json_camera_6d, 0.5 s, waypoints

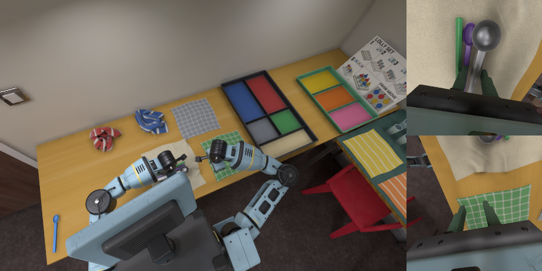R 54 156 1076, -5 46 89, -41 -82 40, 40. L -171 209 1125, -4 47 88, 37 83 -42, 30. Base. Camera 1943, 4 -46 -89
{"right": {"position": [0.054, 0.156, 1.076], "rotation": [-0.912, 0.342, -0.227, -0.407, -0.820, 0.402], "gripper": 0.040}, "left": {"position": [-0.171, 0.209, 1.125], "rotation": [0.929, -0.308, 0.205, 0.368, 0.830, -0.420], "gripper": 0.030}, "base": [0.000, 0.000, 0.000]}

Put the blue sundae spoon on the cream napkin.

{"right": {"position": [0.054, 0.156, 1.076], "rotation": [-0.912, 0.342, -0.227, -0.407, -0.820, 0.401], "gripper": 0.040}, "left": {"position": [-0.172, 0.199, 1.105], "rotation": [0.929, -0.307, 0.207, 0.368, 0.830, -0.420], "gripper": 0.030}, "base": [0.000, 0.000, 0.000]}
